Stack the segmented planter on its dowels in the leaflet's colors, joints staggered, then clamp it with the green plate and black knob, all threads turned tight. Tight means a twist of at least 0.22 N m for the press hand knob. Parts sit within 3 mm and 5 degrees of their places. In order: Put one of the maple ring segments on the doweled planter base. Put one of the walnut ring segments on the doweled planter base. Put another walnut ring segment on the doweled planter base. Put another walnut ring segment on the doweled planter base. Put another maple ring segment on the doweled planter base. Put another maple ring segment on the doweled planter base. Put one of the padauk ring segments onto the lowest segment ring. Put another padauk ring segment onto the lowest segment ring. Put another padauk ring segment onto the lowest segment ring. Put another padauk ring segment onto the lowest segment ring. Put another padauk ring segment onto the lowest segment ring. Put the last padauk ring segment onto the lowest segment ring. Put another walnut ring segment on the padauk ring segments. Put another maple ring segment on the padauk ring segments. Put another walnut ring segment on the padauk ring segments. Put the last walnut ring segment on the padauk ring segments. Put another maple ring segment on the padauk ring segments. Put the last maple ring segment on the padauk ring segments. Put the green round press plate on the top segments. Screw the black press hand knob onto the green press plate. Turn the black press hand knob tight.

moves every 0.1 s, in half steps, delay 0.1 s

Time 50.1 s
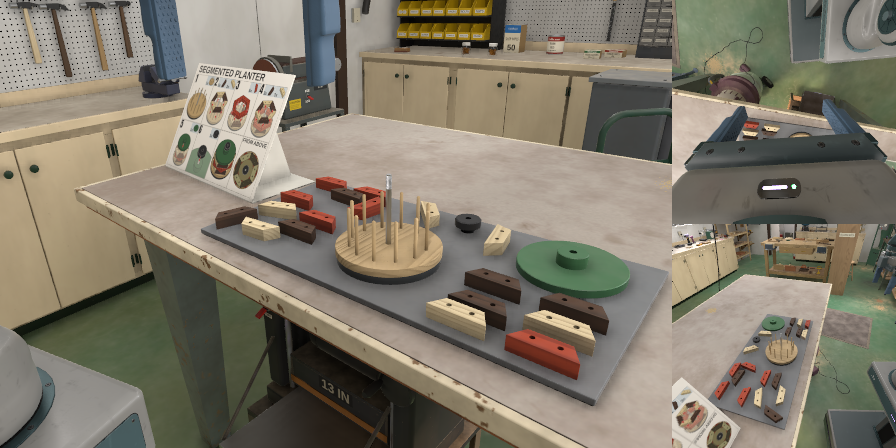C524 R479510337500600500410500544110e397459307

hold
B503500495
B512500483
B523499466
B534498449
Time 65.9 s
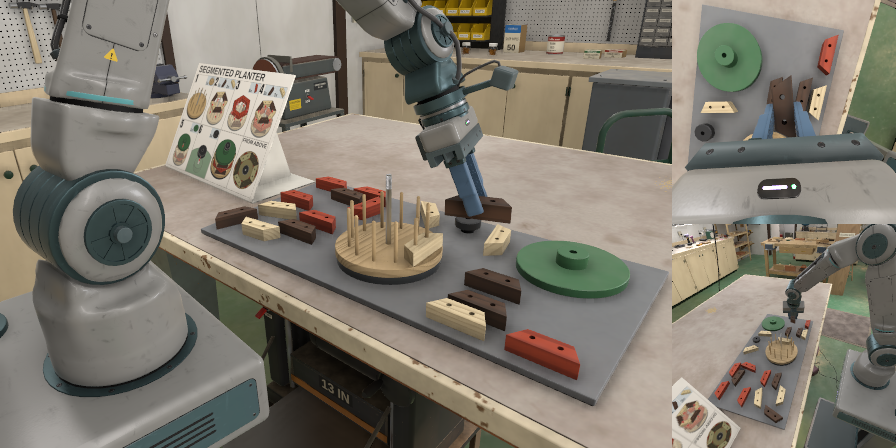C524 R539566413536592484459501409027e457459394

R383512558500470500500
R396512551500474502500
R426512538498482502500
R454510524500488502500
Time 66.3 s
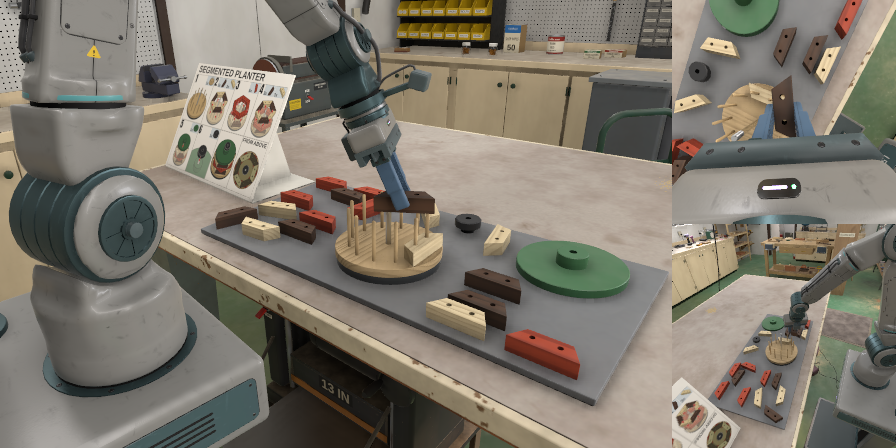C524 R516568425539592492479500402027e445455388

R478510511
R494510501500498500500
R500508500
R502506502
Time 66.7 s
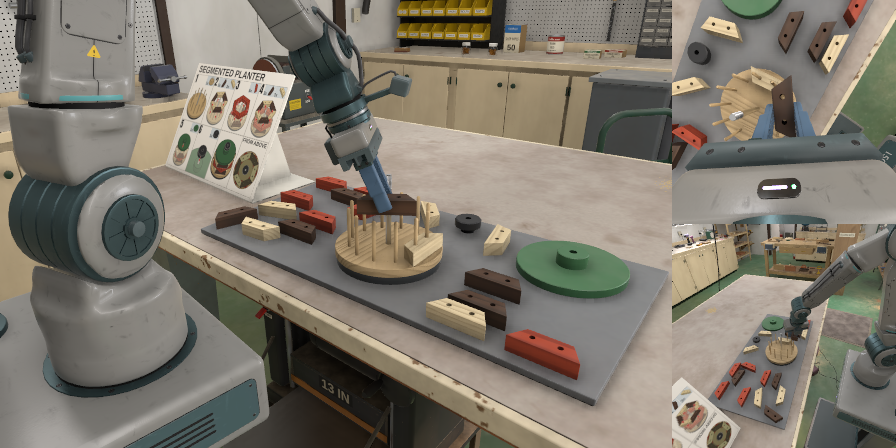C524 R512571427539592493482500402027e443455388

R500504500
hold
R500502500
hold
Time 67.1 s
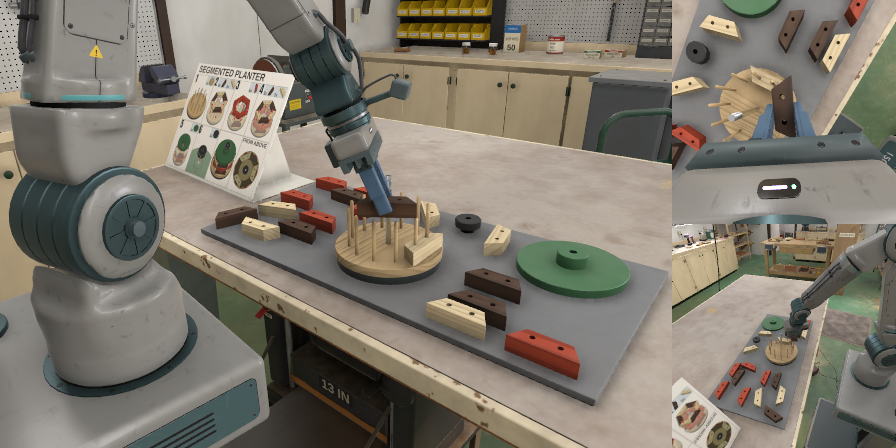C524 R512571427539592493482500402027e444455389

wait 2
R498500498
hold
R496502499
R496506501
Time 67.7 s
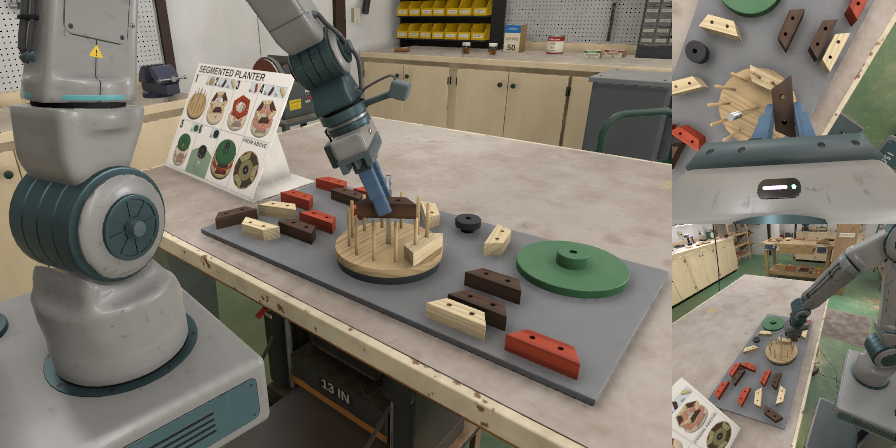C524 R511572427539592493482500402027e444455389

R498510500
R500512500
R500516498
R500520498
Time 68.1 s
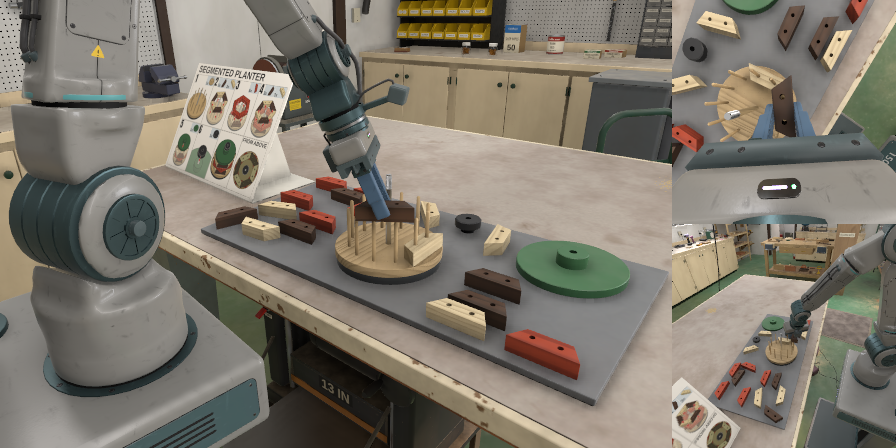C524 R511573427539592493482500402027e444455390

R500530500
R500540500
R500550500
R500556500e513520559
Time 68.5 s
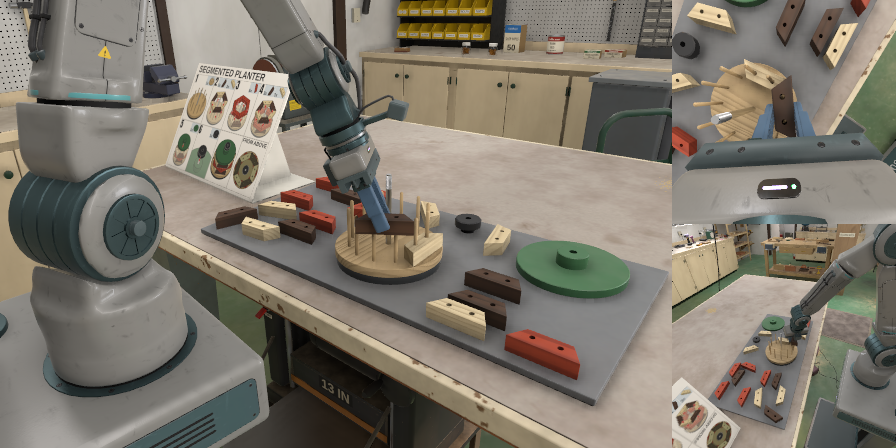C524 R511580427539592493482500402027e447457395

R500552500
R500542500
R500526500
R500512500
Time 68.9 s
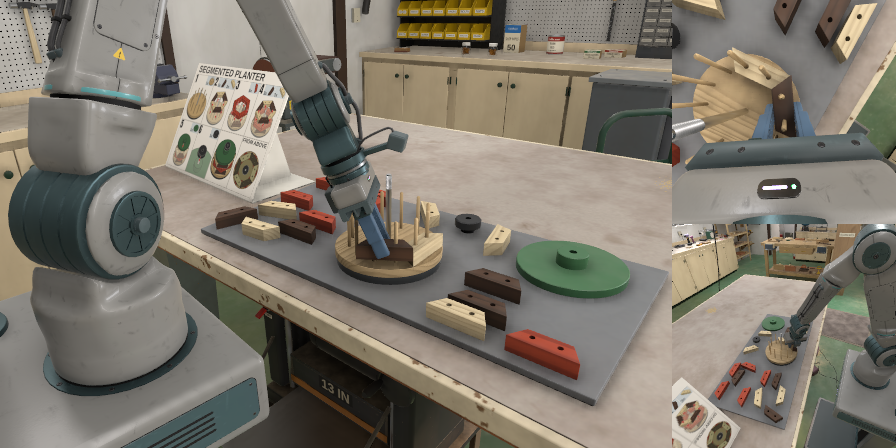C524 R511590427539592493482500402027e449461406

hold
hold
R500500500
hold
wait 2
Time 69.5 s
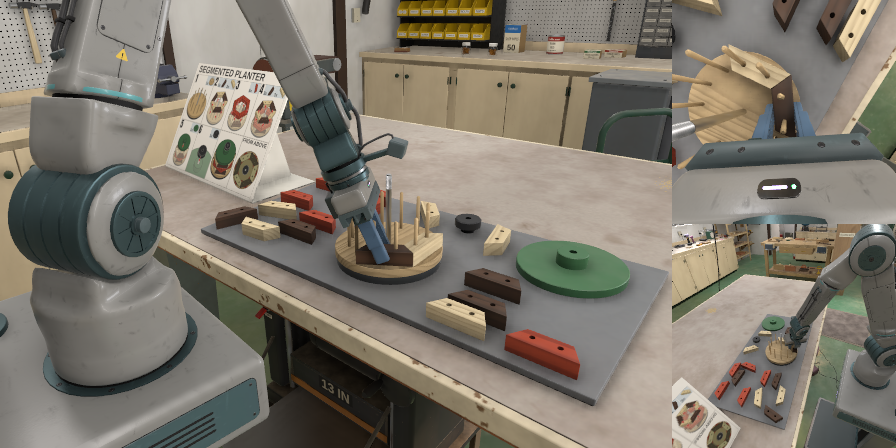C524 R511592427539592493482500402027e450462407

R500500500500500500511
hold
hold
hold
